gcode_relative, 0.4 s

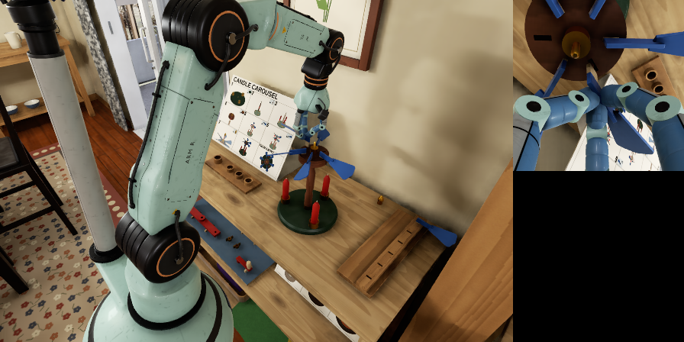R 480 59 282, -2 9 -100, -45 89 9, 0, tips 0 -7 145, 9 5 146, -5 1 146. Base. Camera -120 -402 735, 52 59 -62, 74 -68 -2

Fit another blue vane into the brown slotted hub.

G91 G1 X-0.6 Y0.2 Z-8.8 A0.0 B0.0 C0.0 S31.6
